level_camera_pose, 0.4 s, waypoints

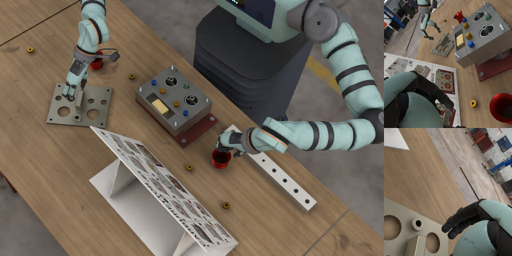R -268 1260 854, -11 99 3, -52 -3 -85, 39, tips 12 13 105, 17 65 105, 4 65 106. L 168 1174 618, 0 100 0, 93 0 -36, 17, tips 13 -19 104, 13 -60 106, 5 -37 62. Base. Camera 2143, 5 86 50, 100 -6 0
R433815464489599503448497415039t500500500i500500500m500500500 L542794404500600500593500464017t500500500i500500500m500500500 B500500500

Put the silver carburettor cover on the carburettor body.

R433816463494600503417497445040 Li500501500m500500499
